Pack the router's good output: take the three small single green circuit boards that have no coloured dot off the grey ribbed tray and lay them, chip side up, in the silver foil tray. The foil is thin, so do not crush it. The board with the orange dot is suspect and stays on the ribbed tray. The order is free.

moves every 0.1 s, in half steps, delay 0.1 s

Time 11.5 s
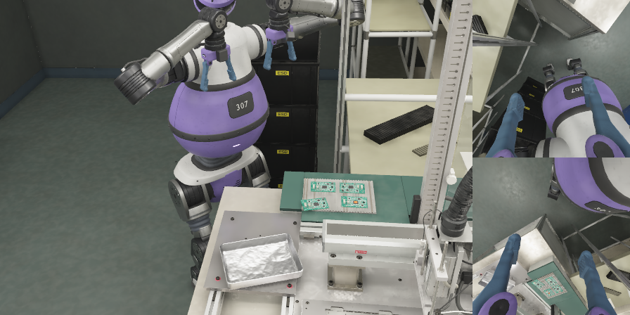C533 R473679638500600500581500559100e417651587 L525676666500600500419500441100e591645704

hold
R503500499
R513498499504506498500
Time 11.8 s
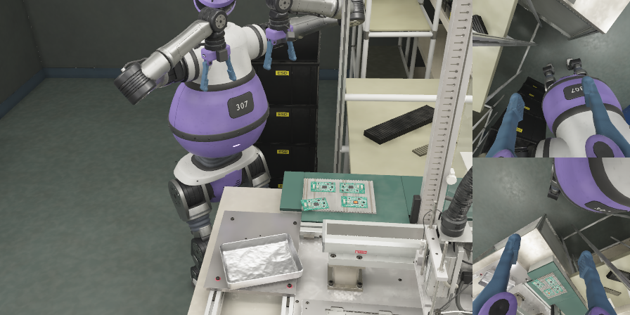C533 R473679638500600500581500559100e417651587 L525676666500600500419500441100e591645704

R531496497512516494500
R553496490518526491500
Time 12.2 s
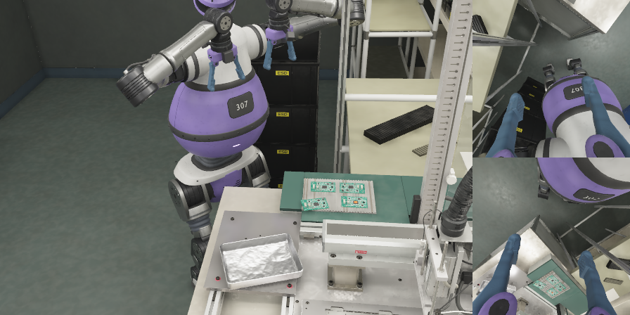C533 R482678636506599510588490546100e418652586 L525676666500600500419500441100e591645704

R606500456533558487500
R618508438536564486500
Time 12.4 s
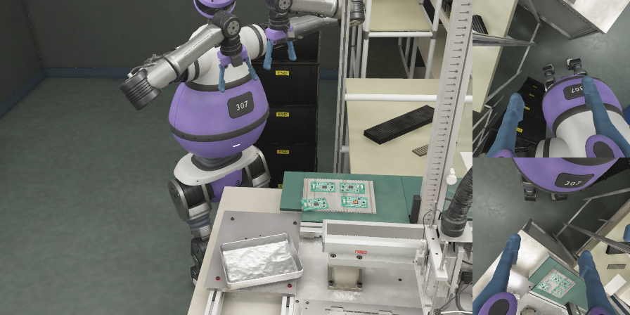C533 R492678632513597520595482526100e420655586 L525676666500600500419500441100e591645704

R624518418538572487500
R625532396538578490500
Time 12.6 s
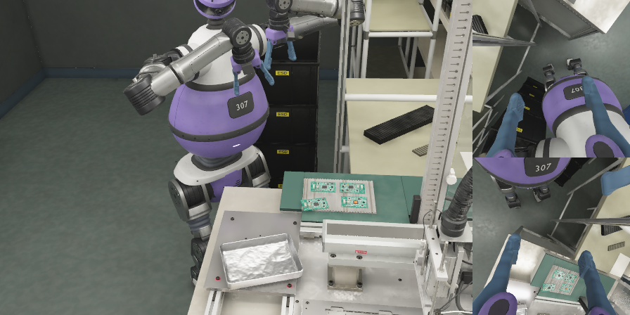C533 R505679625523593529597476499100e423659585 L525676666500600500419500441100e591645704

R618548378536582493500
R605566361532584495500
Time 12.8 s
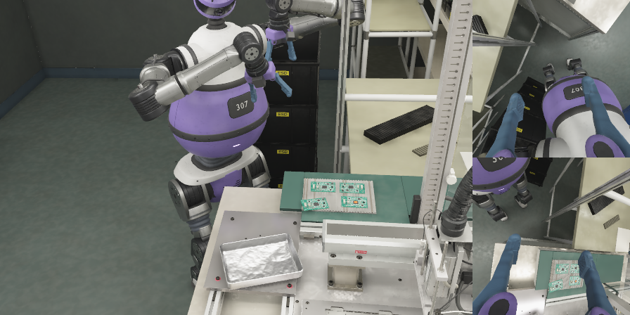C533 R519683613535587534591477466100e425664584 L525676666500600500419500441100e591645704

R588582354529582496500
R568594352526578498500
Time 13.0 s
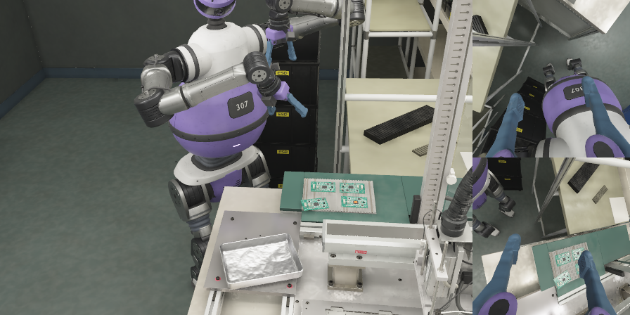C533 R530691597546583532576482437100e428669584 L525676666500600500419500441100e591645704

R545602356520574502500
R526602367515568503500e511550502
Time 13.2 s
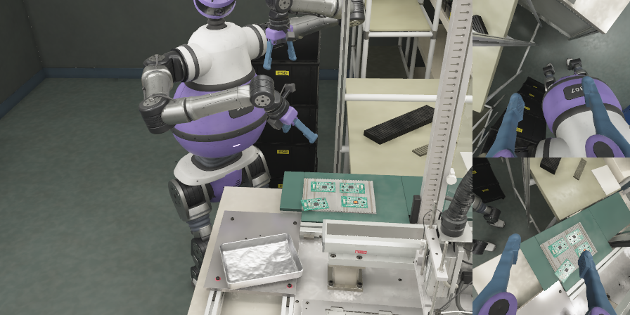C533 R536701581553581526555490417100e430674584 L525676666500600500419500441100e591645704

R510596383511558502500
R501584403508548503500
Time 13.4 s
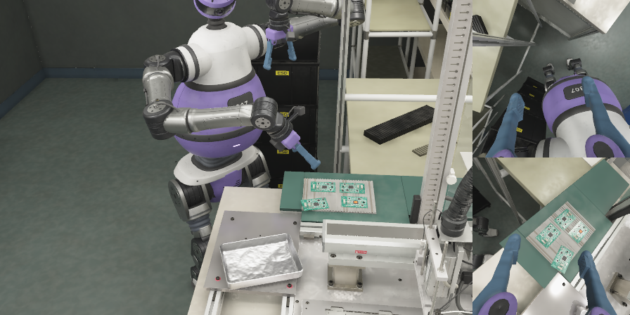C533 R538713567557580517534496406100e432679584 L525676666500600500419500441100e591645704

R495566426503538502500
R494546449502526501500
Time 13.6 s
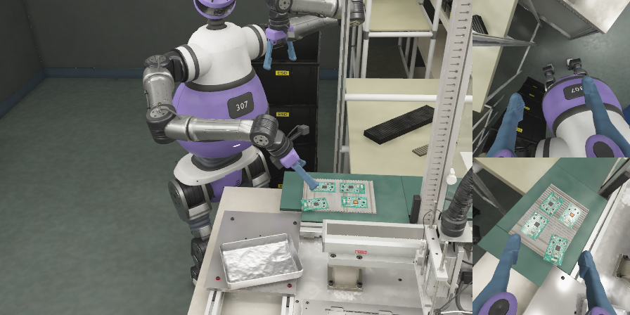C533 R538721557558581510518500402100e433683584 L525676666500600500419500441100e591645704

R493526471500514500500
R498510489500506500500
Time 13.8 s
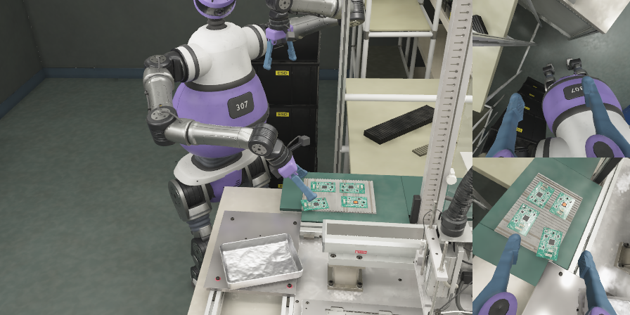C533 R537726553558581506510500401100e433685585 L525676666500600500419500441100e591645704

hold
hold
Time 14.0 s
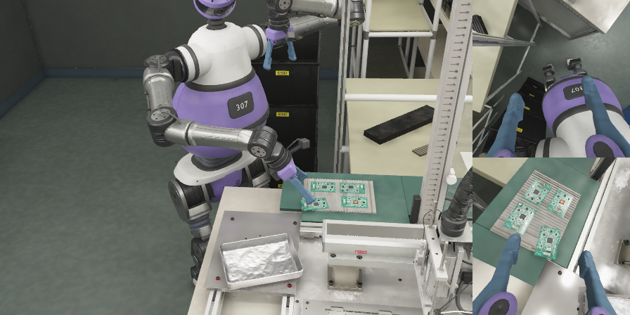C533 R537726552558581505509500400100e433686585 L525676666500600500419500441100e591645704

R500500500500500500460
R500510500500500500460
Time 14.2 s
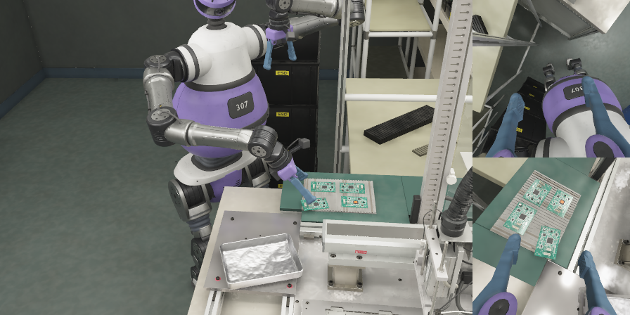C533 R537726552558581505509500400100e433686585 L525676666500600500419500441100e591645704

R500520500500500500460
R501530498500500500460
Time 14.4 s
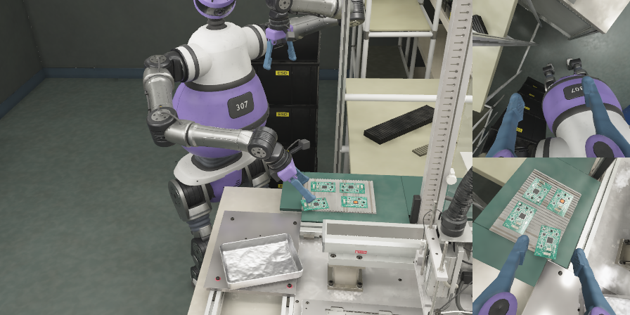C533 R537728552558581505509500400062e433686585 L525676666500600500419500441100e591645704

R499536497500500500467
R499536497
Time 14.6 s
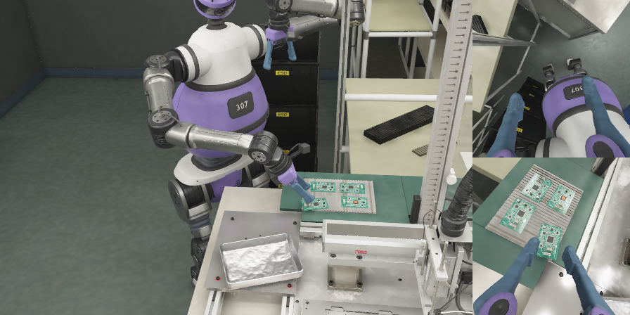C533 R537731552558581506509500400030e434687585 L525676666500600500419500441100e591645704

R499536497
R500534500
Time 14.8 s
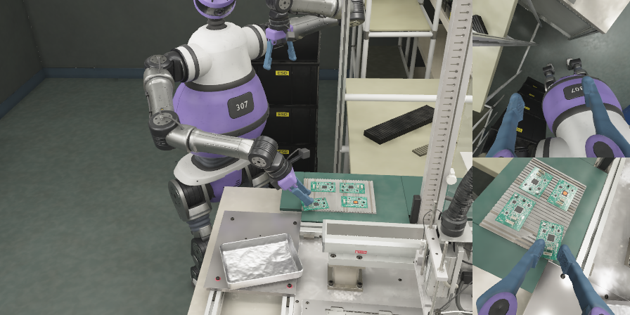C533 R537735551558581506509500400024e434689585 L525676666500600500419500441100e591645704

R499528502
R500520500
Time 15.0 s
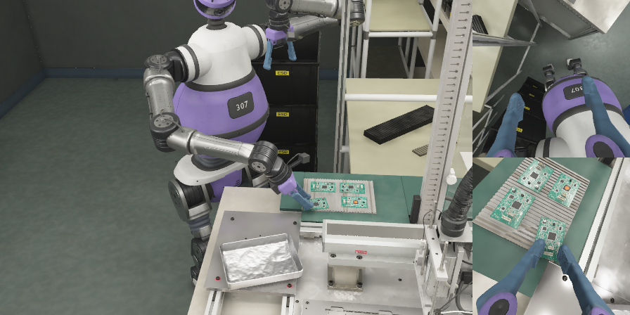C533 R537739551559581505509500400024e434692586 L525676666500600500419500441100e591645704

R500520500
R500522500
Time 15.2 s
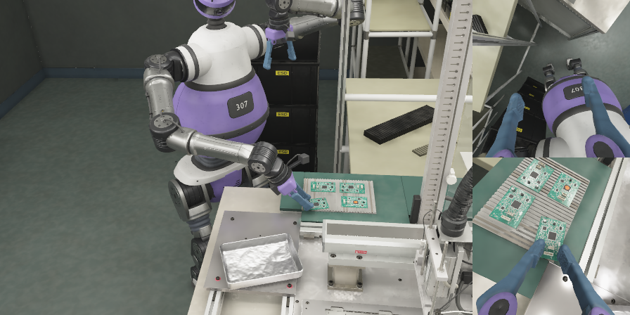C533 R537739551559580505509500400024e434692586 L525676667500600500419500441100e591645704

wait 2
R500522500501500503490
R500522500501500503490
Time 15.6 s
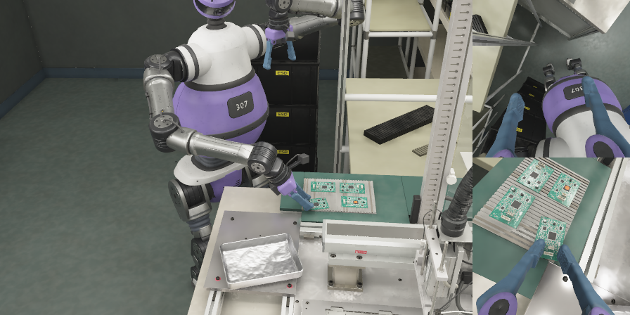C533 R537739551559580505509500400024e434692586 L525676667500600500419500441100e591645704

R500522500501500503490
R500522500501500503494
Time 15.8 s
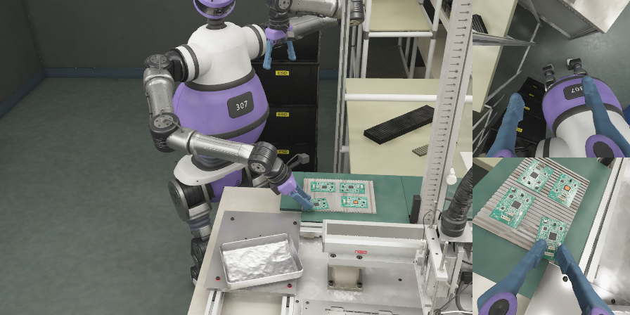C533 R537739552559580505509500400015e434692586 L525676667500600500419500441100e591645704

hold
hold
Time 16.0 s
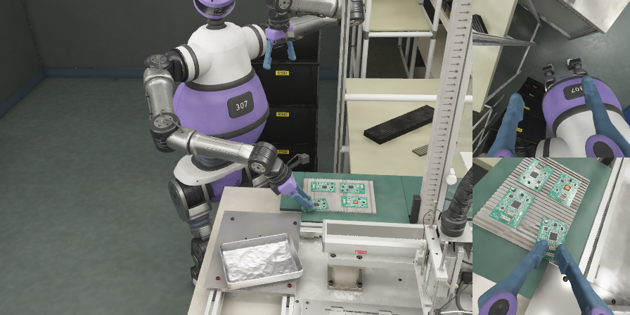C533 R537739552559580505509500400015e434692586 L525676667500600500419500441100e591645704

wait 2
R498504499
R498488499501502503500
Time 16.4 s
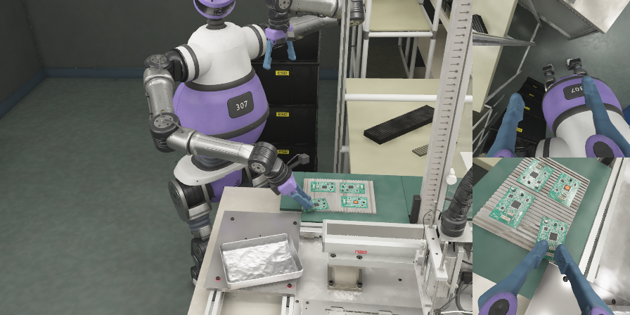C533 R537739552559580505509500400014e434692586 L525676667500600500419500441100e591645704

R498466496500510500500
R495448494499520497500
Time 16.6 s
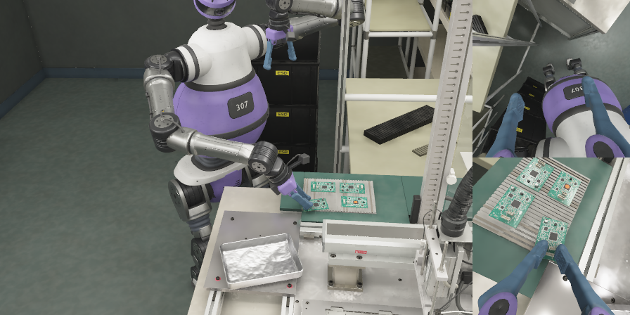C533 R537737551558581504507500400014e433690585 L525676666500600500419500441100e591645704

R485454483500530500500
R478470472502534501500
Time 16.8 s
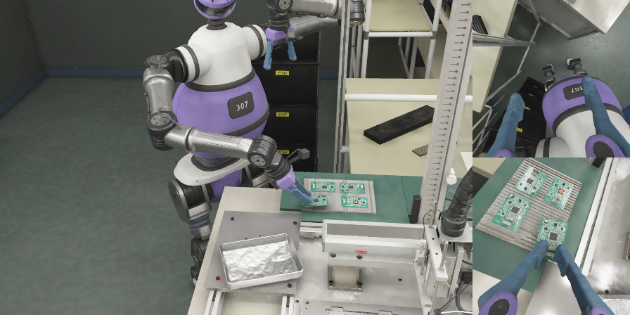C533 R537733551559581500501500400014e431688585 L525676666500600500419500441100e591645704

R473482465500534500500
R472488464500534500500
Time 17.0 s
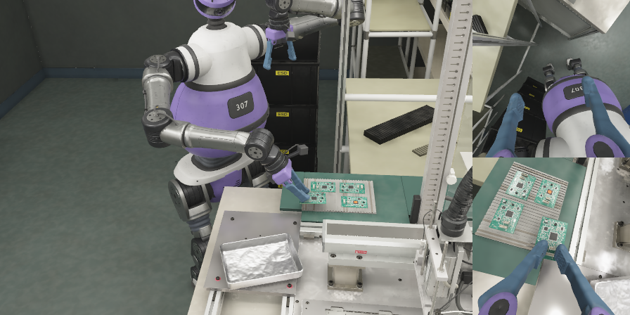C533 R534729548558581493487500401014e429686584 L525676666500600500419500441100e591645704

R470492462500536500500
R470496460500536500500
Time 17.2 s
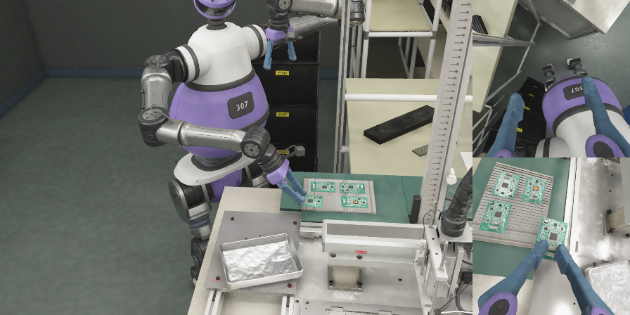C533 R531728544557581485475500403014e426684584 L525676666500600500419500441100e591645704

R468500461500536500500
R470502462500536500500
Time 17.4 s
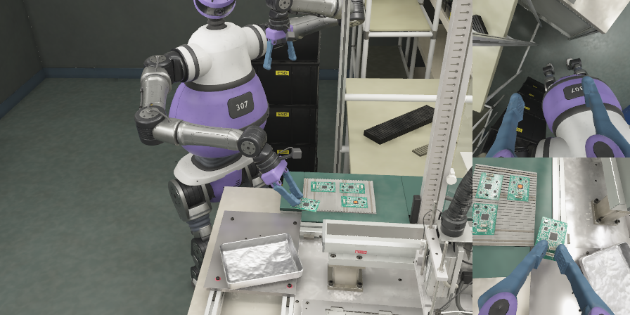C533 R528727539554581477461500408014e424683583 L525676666500600500419500441100e591645704

R470500462499536502500
R468500461499536502500
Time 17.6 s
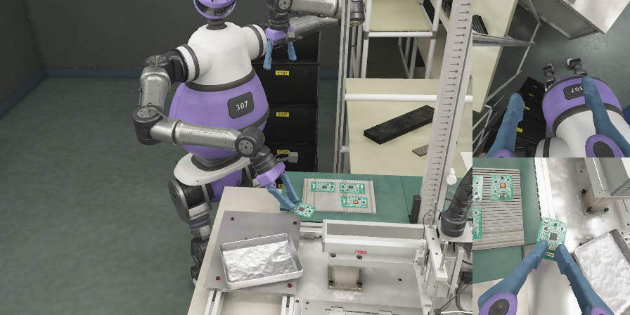C533 R523728534550581469446500416014e422682583 L525676666500600500419500441100e591645704

R468500461500536500500
R467500463500536500500
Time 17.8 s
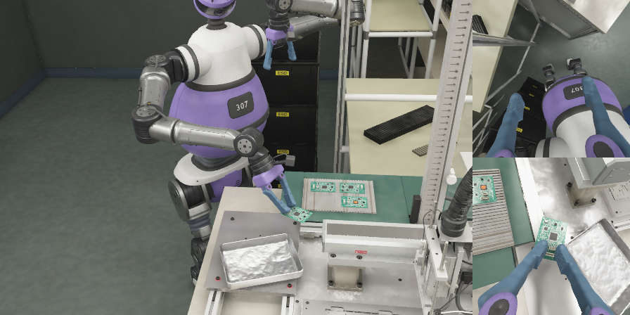C533 R521727531546581463438500422014e422682583 L525676666500600500419500441100e591645704

R467500463500536500500
R468500461499536502500
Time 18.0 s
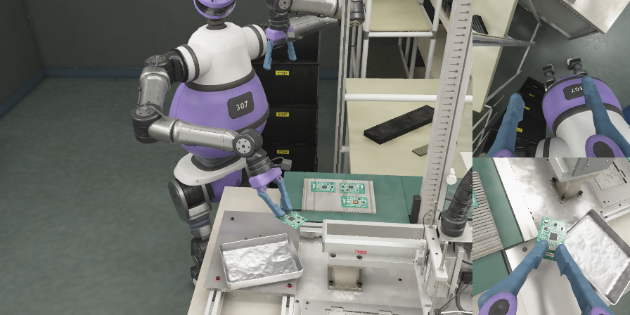C533 R517727527541581458427500431014e422681583 L525676666500600500419500441100e591645704

R470500462497534501500
R469500464498534499500
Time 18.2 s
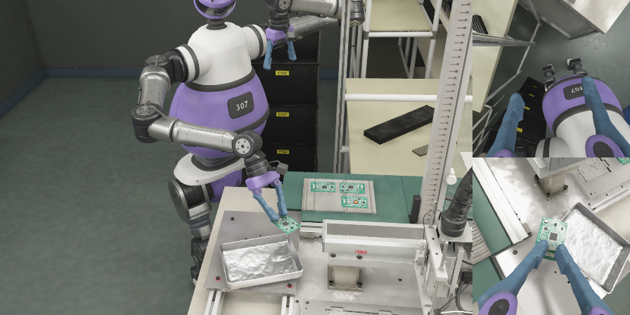C533 R514727522534581452419500442014e422681583 L525676666500600500419500441100e591645704

R467500463500536500500
R467500463500536500500
